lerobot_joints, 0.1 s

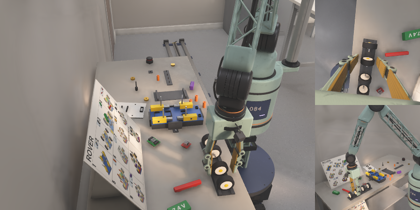R joints 30 34 120 0 26 -31, 585 -327 50, -1 0 -100, 1 -100 0, 76. Torso joints 104. Base. Camera 1237 -593 798, -81 6 -58, 10 99 -3
{"j1.pos": 30.4, "j2.pos": 34.2, "j3.pos": 120.2, "j4.pos": -0.4, "j5.pos": 25.8, "j6.pos": -30.8, "grip.pos": 43, "t1.pos": 103.5, "forward.pos": 0.0, "left.pos": 0.0, "turn_left.pos": 0.0}

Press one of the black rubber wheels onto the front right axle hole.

{"j1.pos": 30.4, "j2.pos": 34.1, "j3.pos": 120.3, "j4.pos": -0.4, "j5.pos": 25.6, "j6.pos": -30.9, "grip.pos": 43, "t1.pos": 103.6, "forward.pos": 0.0, "left.pos": 0.0, "turn_left.pos": 0.0}
